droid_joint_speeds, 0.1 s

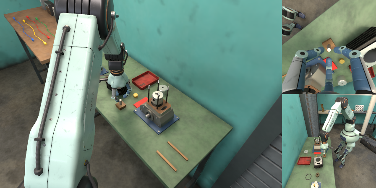R joints -19 41 92 -4 40 20, 499 182 77, 0 0 -100, 100 4 0, 31, tips 0 -23 147, 20 12 146, -20 12 146. Torso joints 280. Base. Camera -47 -167 712, 66 28 -70, 40 -92 0

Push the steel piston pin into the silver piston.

[0.00, 0.09, 0.00, -0.01, -0.10, 0.01, 0.83, 0.000, -0.035, 0.008, 0.046, 0.027, 0.019, -0.046, 0.027, 0.019, 0.000, 0.000, 0.000, 0.00]
